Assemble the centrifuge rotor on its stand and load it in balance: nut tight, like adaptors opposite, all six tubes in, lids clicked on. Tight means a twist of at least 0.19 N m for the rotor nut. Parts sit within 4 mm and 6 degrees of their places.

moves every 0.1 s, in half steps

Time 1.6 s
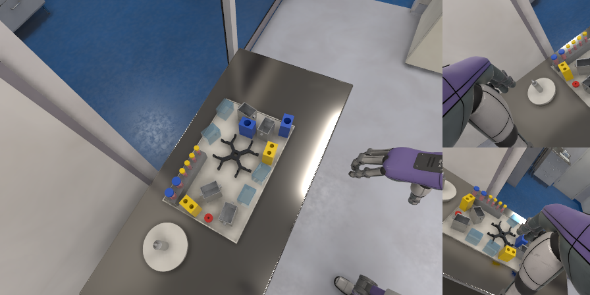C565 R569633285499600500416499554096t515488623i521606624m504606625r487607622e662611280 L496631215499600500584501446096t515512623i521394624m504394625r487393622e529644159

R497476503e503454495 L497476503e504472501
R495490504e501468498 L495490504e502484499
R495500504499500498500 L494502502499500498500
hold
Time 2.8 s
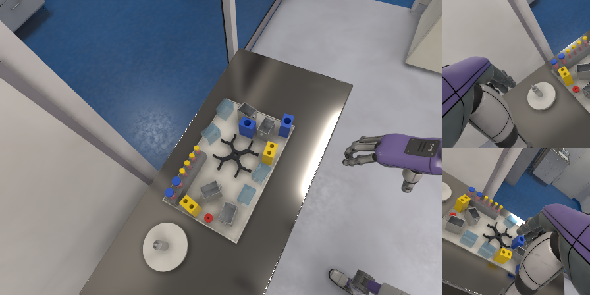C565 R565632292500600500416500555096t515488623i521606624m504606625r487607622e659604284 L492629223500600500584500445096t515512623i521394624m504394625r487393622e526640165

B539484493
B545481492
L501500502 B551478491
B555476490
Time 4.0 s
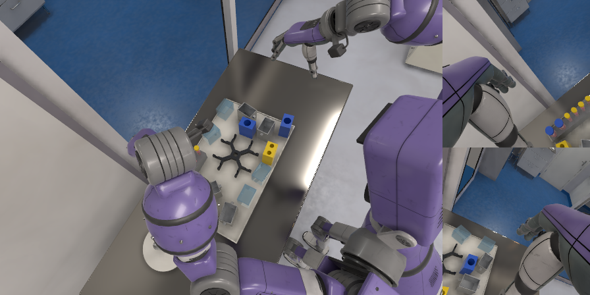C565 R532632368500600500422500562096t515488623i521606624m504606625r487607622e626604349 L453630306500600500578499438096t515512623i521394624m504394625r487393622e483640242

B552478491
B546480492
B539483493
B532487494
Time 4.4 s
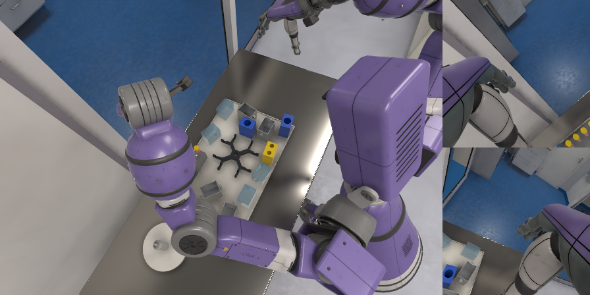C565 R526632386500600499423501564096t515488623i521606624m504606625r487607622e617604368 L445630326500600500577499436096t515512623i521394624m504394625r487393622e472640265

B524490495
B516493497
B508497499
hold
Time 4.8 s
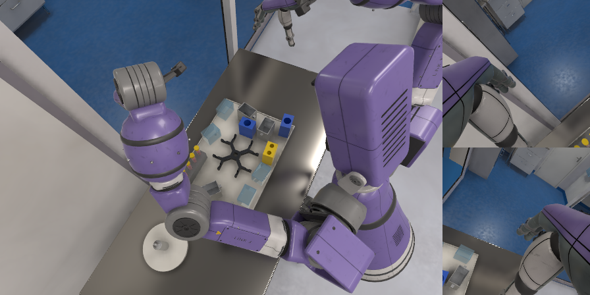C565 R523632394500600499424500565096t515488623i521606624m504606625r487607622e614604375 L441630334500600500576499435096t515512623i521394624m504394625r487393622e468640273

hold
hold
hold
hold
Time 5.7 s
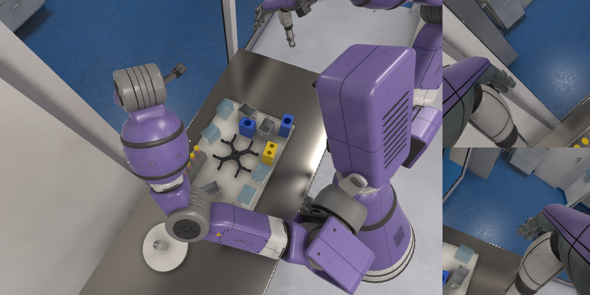C565 R523632393500600500424500565096t515488623i521606624m504606625r487607622e614604375 L441629333500600500576500435096t515512623i521394624m504394625r487393622e468640273

Li502500500m501500500r501546492
Li502500500m502500500r502561468
Lm502500500r502548450
Lr502520459
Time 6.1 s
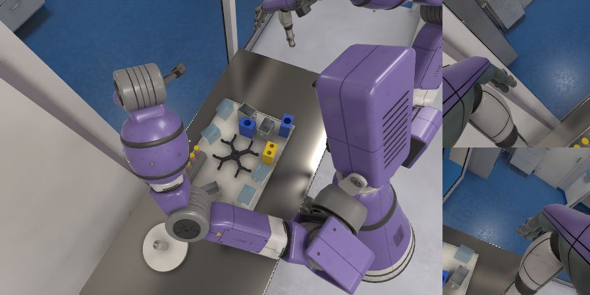C565 R523632393500600500424500565096t515488623i521606624m504606625r487607622e614604375 L441629333500600500576500435096t515512623i523394624m506394625r489457591e468640273

hold
Lr501501493
L500502500t500499500i500503501m500501500r500499494
R515510508e515514516 L512518505t500494501i500510501m500507500
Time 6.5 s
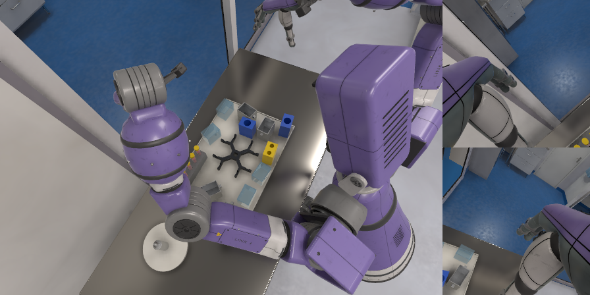C565 R523632393500600500424500565096t515488623i521606624m504606625r487607622e614604375 L441630333500600500576500435096t515512623i523395624m506394625r490461568e468640273

R538526522500502500500e535532533 L528542510500498500500t500489501i500514501m500512500e487524479
R563544538500506500500e559546537 L541572517500494500500t500485501i501512500m500512500e483528457
R583558548500508500500 L549600517500494500500t500487500i501511500m500512500e482530441
R590564550500508500500 L551612516500494500500t500488500i500504500m500512500e486524439
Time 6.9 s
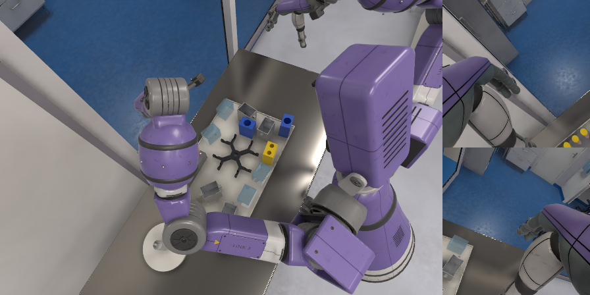C565 R535640400500600500426500567096t515488623i521606624m504606625r487607622e626613382 L449644336499600500578501438071t515496624i524412626m506408625r490459566e465646266

R592566550500508500500 L551618518499492498500t500494500i500504500m500505500e492520452
R591564552499510498500 L550618521501492496500t500496500i500504500m500505500e491532478
R591564554499510498500 L551618524501492498500t500494500i500503500e489546499
R591564554501510498500 L549614523500492500500t500501500i500500499m500501500e491546511
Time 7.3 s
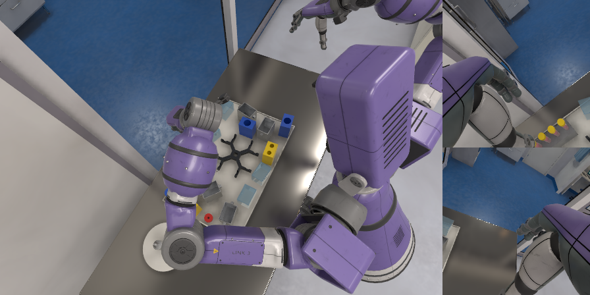C565 R555654411499600500431500572096t515488623i521606624m504606625r487607622e643633388 L460670341500600500582500442057t515489624i524417626m506417625r490459566e462653260

R593564552501510498500 L549610523500492500500t500495500i500503500m500503500e492546517
R595568551499512498500 L549616519499492498500t500501500i500501500m500501500e494550523
R591566552499510498500 L547612517499492498500e497546524
R591566552501510496500e472674519 L547616517500492500500e498550530
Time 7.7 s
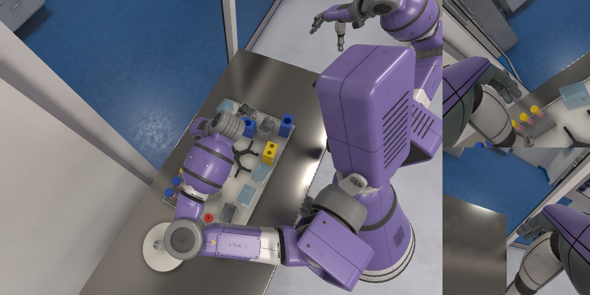C565 R574668422498600500436499577096t515488623i521606624m504606625r488607622e647669395 L470694345500600500585500447054t515488624i524418625m506418625r490459566e461663264

R591564554501510496500e489630491 L547616517500492500500e502554535
R595562551499510496500e518588468 L546616515500492500500e505558538
R596560549499510496500e532560455 L546612514500492500500e509558537
R583552542501508496500e537538456 L546614515500494500500e514562540
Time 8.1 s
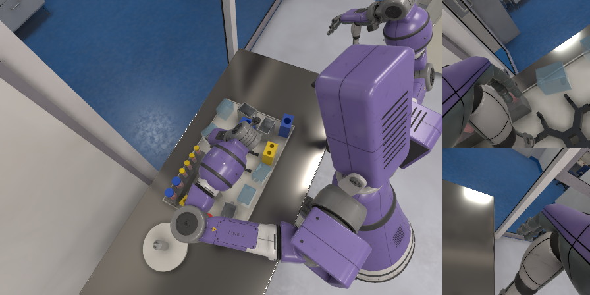C565 R594682432499600500442500581096t515488623i521606624m504606625r488607622e648692390 L481719348500600500588500453055t515488624i524418625m506418625r490459566e462675272

R562538534e533518463 L547612519500494500500e519564542
R537524520501502498500e522508477 L541600517e520558538
L531574512500498500500e516544525
R502502501 L516542504e508524512
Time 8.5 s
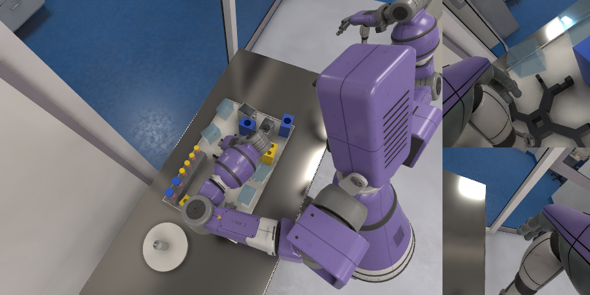C565 R603688437500600500444500583096t515488623i521606624m504606625r488607622e653695385 L489739352500600499590500456055t515488624i524418625m506418625r490459566e466687280

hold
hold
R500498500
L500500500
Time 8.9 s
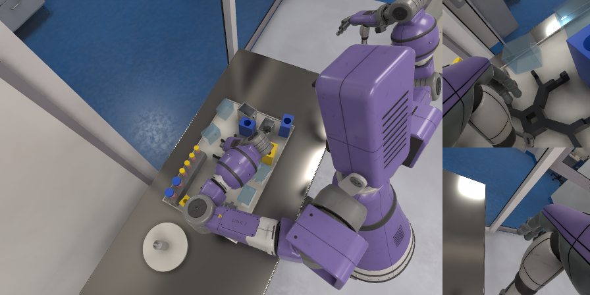C565 R603688437500600500444500583096t515488623i521606624m504606625r488607622e653695385 L490741352500600500590500456055t515488624i524418625m506418625r490459566e467688280

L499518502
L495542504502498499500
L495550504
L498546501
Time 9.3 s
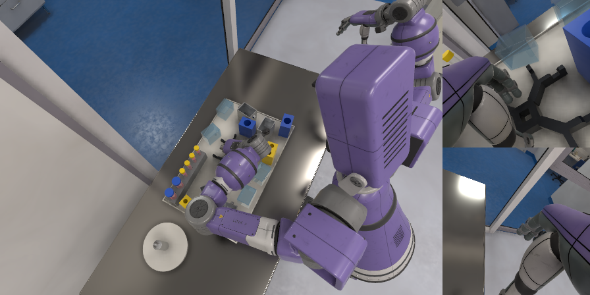C565 R603688437500600500444500583096t515488623i521606624m504606625r488607622e653695385 L489748352500600500590500456055t515488624i524418625m506418625r490459566e468692280

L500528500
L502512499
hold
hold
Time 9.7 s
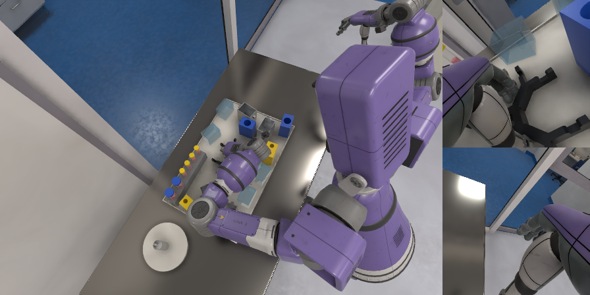C565 R603687437500600501444500583096t515488623i521606624m504606625r488607622e653695385 L489752352500600500590500457058t512491624i523416625m506418625r490459566e468694279

L500466500500502500500t503499500i501501500e494478500
L498436494t504494500i500502500m500502499e488462495
L497436484500504500500t504487500i500506500m500505499r500500497
L497466470500506500500t501499500i500501500m500499500r500500501
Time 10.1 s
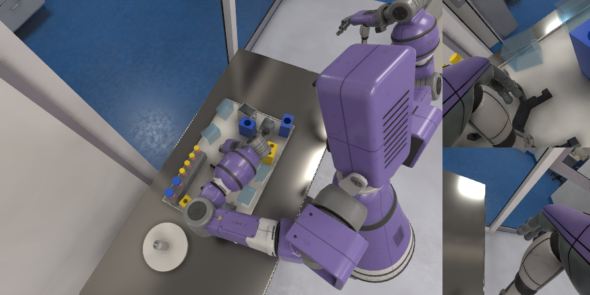C565 R603687437500600500444500583096t515488623i521606624m504606625r488607622e653695385 L489743350500600500589500455051t515485624i523418625m506420625r490459565e466688278

L497482476500504500500r500500501
hold
hold
hold
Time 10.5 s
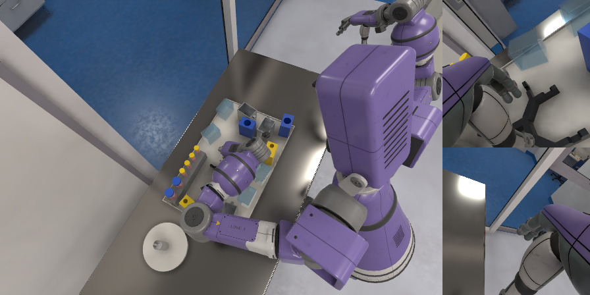C565 R603688437500600500444500583096t515488623i521606624m504606625r488607622e653695385 L488740347500600500588500453055t515488624i524418625m506418625r490459566e465687275

L497498484
L495496468500502500500
L492500465
L494506473
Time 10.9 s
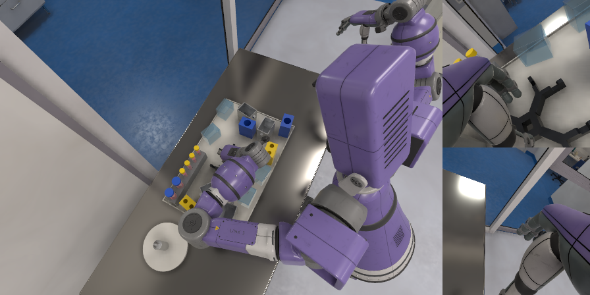C565 R603687437500600500444500583096t515488623i521606624m504606625r488607622e653695385 L487740342500600500588500453055t515488624i524418625m506418625r490459566e464687269

L497506484
hold
hold
hold
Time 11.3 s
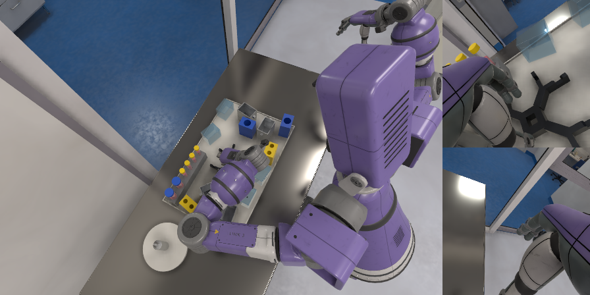C565 R603687437500600500444500583096t515488623i521606624m504606625r488607622e653695385 L487741340500600500588500453055t515488624i524418625m506418625r490459566e464687267

L500528500
L500552500e504520499
L498554499
L498544501
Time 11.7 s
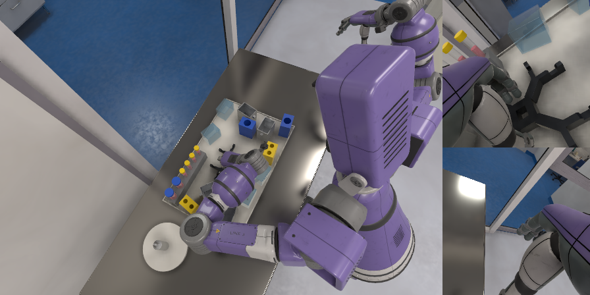C565 R603688437500600500444500583096t515488623i521606624m504606625r488607622e653695385 L486750340500600500588500453055t515488624i524418625m506417625r490459566e465691267

L500526500
hold
hold
hold
Lt500494500i500505500m500505500
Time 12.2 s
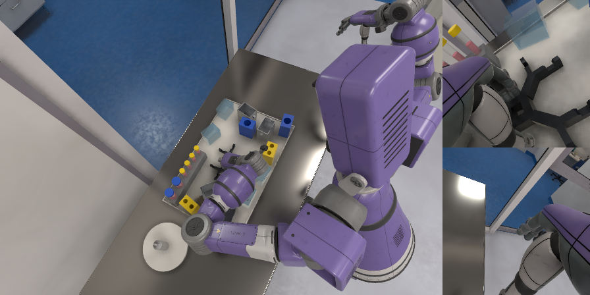C565 R603687437500600500444500583096t515488623i521606624m504606625r488607622e653695385 L487752340500600500588500453055t515488624i524418625m506418625r490459566e465692267

hold
Li500505500m501500500
Lt500496500i500505500m500499500
Lt500497500i500505500
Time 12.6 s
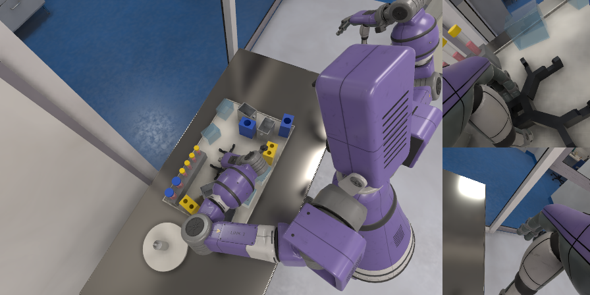C565 R603687437500600500444500583096t515488623i521606624m504606625r488607622e653695385 L487752340500600500588500453045t515482624i524423626m507419625r490459566e465692267

Lt500497500i500499500
Lt500497500i500499500
Lt500497500
Lt500497500
Lt500497500
Lt499497500
Lt499501500i500501500
Lt500491498i499506499m500506499r500500499
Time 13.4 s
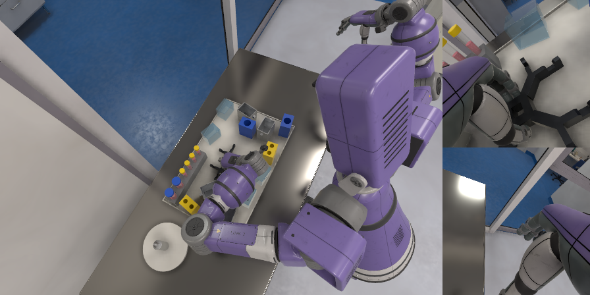C565 R603687437500600500444500583096t515488623i521606624m504606625r488607622e653695385 L487752340500600500588500453041t515477624i524422626m506418625r490459566e465692267

Lt502480495i499512498m500511498r500500497
Lt503473491i499515497m500514496
Lm499512497r500500497
Lt503473491i499516497m499512497r500500497
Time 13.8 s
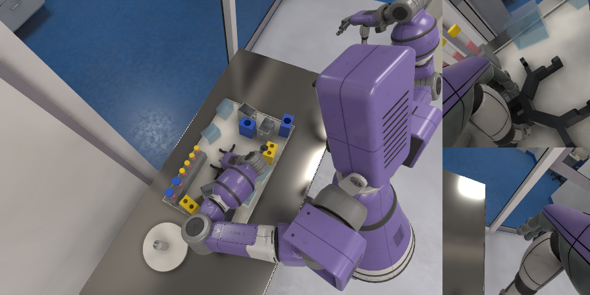C565 R603687437500600500444500583096t515488623i521606624m504606625r488607622e653695385 L487752340500600500588500453036t515474624i524424625m507422625r490459563e465692267

hold
Lr500500497
hold
Lr500499497
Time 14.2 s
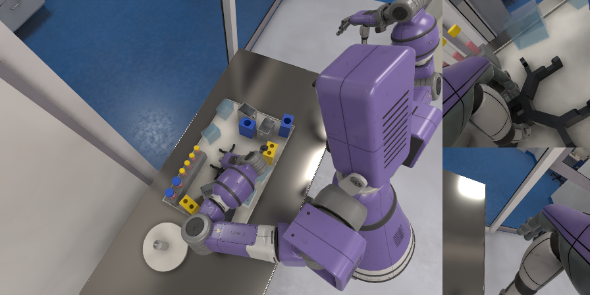C565 R603687437500600500444500583096t515488623i521606624m504606625r488607622e653695385 L487752340500600500588500453036t515475624i524424625m507422625r490459559e465692267

L498484499
L498456499
L496420499r500499498e487456500
L493390498e485440498
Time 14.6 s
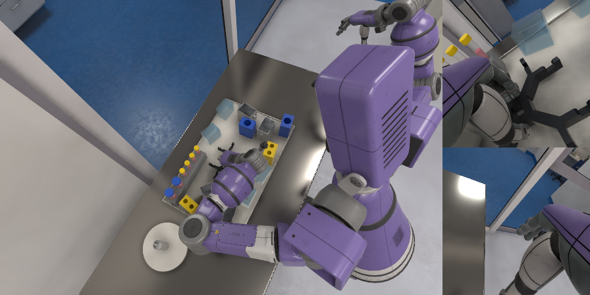C565 R603687437500600500444500583096t515488623i521606624m504606625r488607622e653695385 L486744339500600500588500453036t515475624i524424625m507423625r490458557e464688267

L483378492e485434486
L467386481e487436462
L445408464e490446432
L422430448e499458404
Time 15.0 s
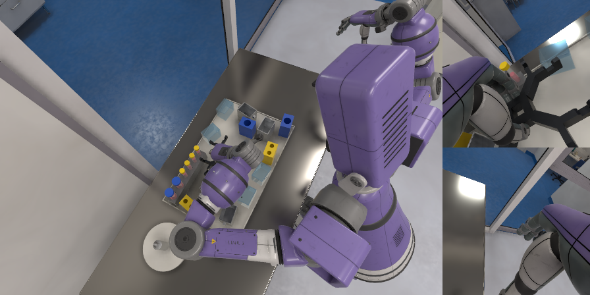C565 R603688437500600500444500583096t515488623i521606624m504606625r488607622e653695385 L479721335500600500588500453036t515475624i524424625m507423625r490458556e461675259

L408454436e508472385
L404476428500502500500e519482382
L406488424e528490385
L405490418e536490391
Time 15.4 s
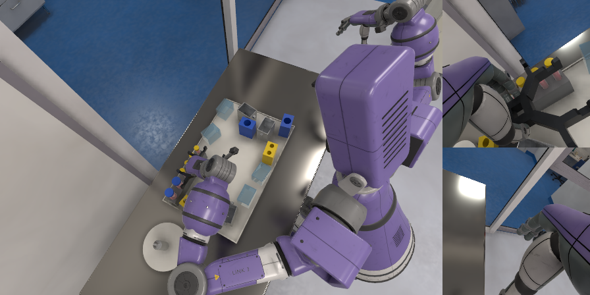C565 R603688437500600500444500583096t515488623i521606624m504606625r488607622e653695385 L461716323501600500588499452036t515475624i524424625m507423625r490458556e465671234

L410492416e540492405
L413492411e545492412
L418494407
L419496403
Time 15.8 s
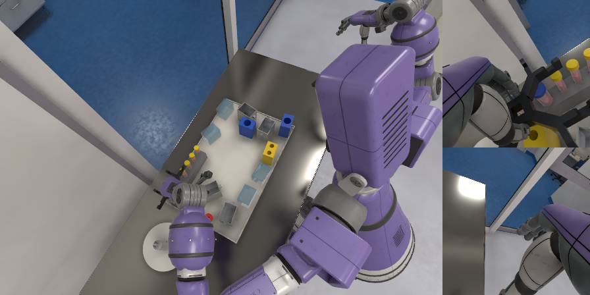C565 R603687437500600500444500583096t515488623i521606624m504606625r488607622e653695385 L440714302501600500588499452036t515475624i524424625m507423625r490458556e474670215

L421496402
L425494403
L426494399
L432494397
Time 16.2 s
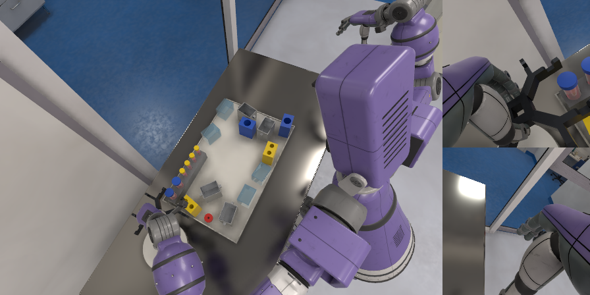C565 R603687437500600500444500583096t515488623i521606624m504606625r488607622e653695385 L423714281501600500588499452035t515475624i524424625m507423625r490458556e483668204

L442496404
L459498427
L477496457
L492496486
